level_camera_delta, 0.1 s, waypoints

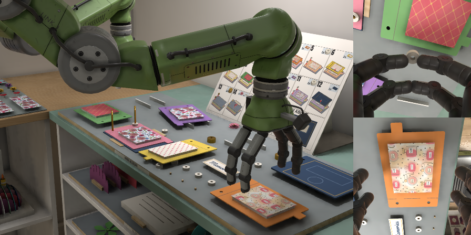R 164 388 833, 0 100 0, -82 0 -57, 111, tips 18 -64 147, 18 63 147, -18 63 147, -18 -64 147. L -153 375 1396, 1 100 2, -77 0 64, 9, tips 18 12 131, 18 -12 131, -18 -6 130, -18 6 130. Base. Camera 1277, 0 32 95, 100 -1 0

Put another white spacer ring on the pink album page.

R500500501500500500501t500501500i500500500m500500500r500500500 L501500445499500500491t500495498i500507496m500506497r500496497 B500500500
